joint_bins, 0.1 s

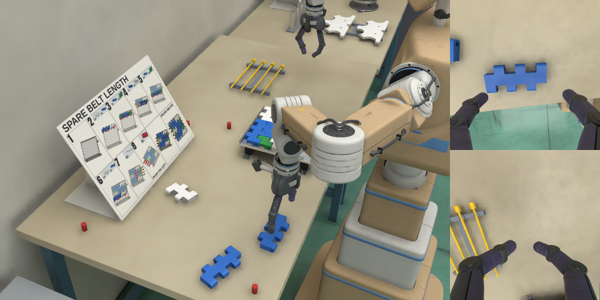R joints 122 30 -129 89 -68 27 -25, 440 -307 1002, 0 0 -100, -98 18 0, 24, tips 0 -21 146, 0 20 146. L joints 138 79 -144 136 -78 1 -128, 235 420 930, 0 -2 -100, -1 -100 2, 108, tips 0 63 146, 0 -62 147. Torso joints 524. Base. Camera -63 1286 1830, 37 -70 -61, -88 -47 0

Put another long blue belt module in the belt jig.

127 128 128 128 128 128 128 49 128 128 128 128 128 128 115 132 134 122 131 123 119 219 128 128 128 128 128 128 129 128 128 128
